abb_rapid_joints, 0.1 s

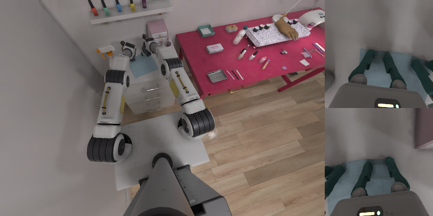R joints -4 80 12 33 -6 32 -11, 740 -72 18, 56 17 -81, 29 -96 0, 30. L joints -18 77 -7 37 -14 37 36, 717 42 18, 54 9 -84, 16 -99 0, 20. Torso joints 559. Camera -1 -15 675, 35 -10 -93, -26 -96 0
T_ROB_R: MoveAbsJ [-3.8,79.6,11.8,33.4,-6.0,32.1,-10.5], vmax, fine, tool0;
T_ROB_R: g_MoveTo 30.1;
T_ROB_L: MoveAbsJ [-17.8,76.9,-6.6,37.1,-13.5,37.0,35.9], vmax, fine, tool0;
T_ROB_L: g_MoveTo 19.9;
Set_torso [559.4];

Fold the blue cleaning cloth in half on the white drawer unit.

T_ROB_R: MoveAbsJ [-4.2,79.9,11.6,32.9,-6.1,32.3,-10.2], vmax, fine, tool0;
T_ROB_R: g_MoveTo 20.1;
T_ROB_L: MoveAbsJ [-17.9,78.0,-6.5,35.1,-13.4,38.1,35.8], vmax, fine, tool0;
T_ROB_L: g_MoveTo 13.9;
